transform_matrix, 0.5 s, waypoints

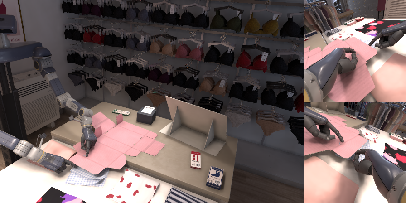R 664 -172 -25, 2 42 -91, 96 25 14, 0, tips 33 78 95, 29 110 121, 6 40 64, -9 37 59, -22 38 55. L 668 -29 -4, 0 -45 -90, -94 29 -15, 0, tips 33 -78 94, 29 -110 121, 6 -40 64, -10 -37 59, -22 -38 55. Base. Camera 1460 -783 820, -40 82 -41, 88 46 7
right matrix: -0.282 0.959 0.022 0.664 0.874 0.247 0.419 -0.172 0.396 0.138 -0.908 -0.025; gripper: 0.000; thumb: 0.033 0.078 0.095; index: 0.029 0.110 0.121; middle: 0.006 0.040 0.064; ring: -0.009 0.037 0.059; little: -0.022 0.038 0.055
left matrix: -0.328 -0.945 0.000 0.668 -0.846 0.294 -0.445 -0.029 0.421 -0.146 -0.895 -0.004; gripper: 0.000; thumb: 0.033 -0.078 0.094; index: 0.029 -0.110 0.121; middle: 0.006 -0.040 0.064; ring: -0.010 -0.037 0.059; little: -0.022 -0.038 0.055
base: 0.000 0.000 0.000

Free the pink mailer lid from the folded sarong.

right matrix: -0.280 0.960 0.016 0.663 0.861 0.243 0.448 -0.159 0.426 0.139 -0.894 -0.007; index: 0.028 0.110 0.121; ring: -0.010 0.037 0.058
left matrix: -0.328 -0.945 -0.002 0.668 -0.846 0.295 -0.445 -0.029 0.421 -0.144 -0.896 -0.004; thumb: 0.033 -0.079 0.094; index: 0.029 -0.109 0.122; middle: 0.006 -0.040 0.063; ring: -0.010 -0.037 0.058
